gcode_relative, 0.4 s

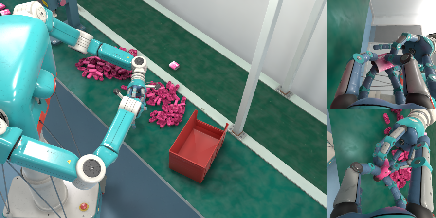R 437 93 120, 2 63 -77, 100 0 3, 10, tips 0 -11 114, 84 0 118, 0 12 114, -75 0 121. L 438 115 101, -2 -99 -14, 69 -11 71, 21, tips 0 18 122, 19 0 123, 0 -16 123, -17 0 123. Camera 539 -938 1376, 1 64 -77, 100 2 3

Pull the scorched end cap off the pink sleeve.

T1 G91 G1 X0.1 Y-0.2 Z-0.5 A5.5 B-0.2 C0.2 S0.0
T2 G91 G1 X0.0 Y0.0 Z0.0 A0.0 B0.0 C0.0 S6.1
